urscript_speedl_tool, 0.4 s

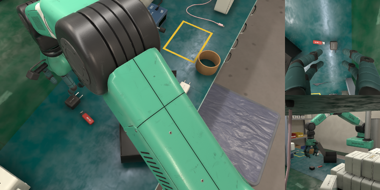R -200 633 420, 0 100 0, -82 0 57, 51, tips 18 -33 146, 18 34 146, -18 34 146, -18 -34 146. Camera 765, 3 86 52, 100 -4 0

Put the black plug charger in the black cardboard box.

speedl(in_tool([0.004, 0.015, 0.114, 0.01, 0.00, 0.02]), a=5)
rq_move(151)
set_thumb([0.000, 0.000, 0.000])
set_index([0.000, 0.000, 0.000])
set_middle([0.000, 0.000, 0.000])
set_ring([0.000, 0.000, 0.000])
